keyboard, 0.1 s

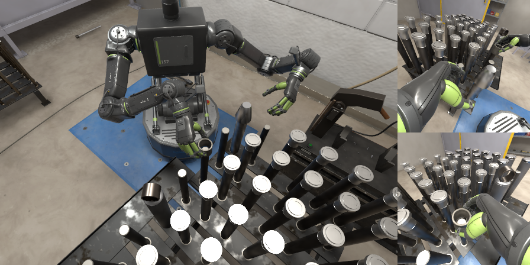R 22 633 377, 59 79 -14, -21 -1 -98, 44, tips 14 16 124, 20 75 125, 3 75 125, -12 68 122, -28 70 109. L 288 636 590, -73 68 -4, -7 -1 100, 76, tips 15 -1 124, 21 -92 126, 4 -92 126, -13 -92 122, -28 -94 107. Camera 963, 0 82 57, 100 0 0

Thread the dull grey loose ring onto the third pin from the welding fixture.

R> f14 s1 x15 L> x1
